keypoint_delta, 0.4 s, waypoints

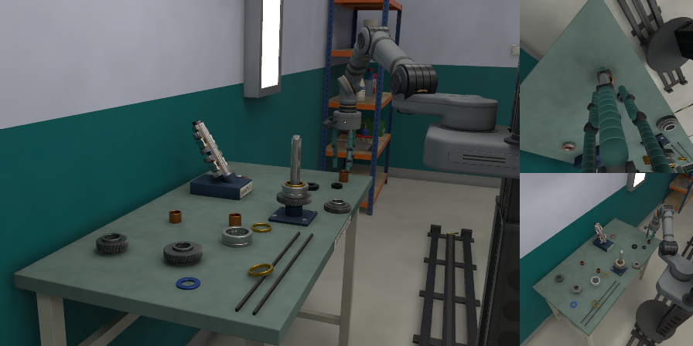R 324 450 1887, 0 100 0, 95 0 -31, 53. Base. Camera 516, 1 25 97, 100 -2 0

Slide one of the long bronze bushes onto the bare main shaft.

R500521501500500501500500501
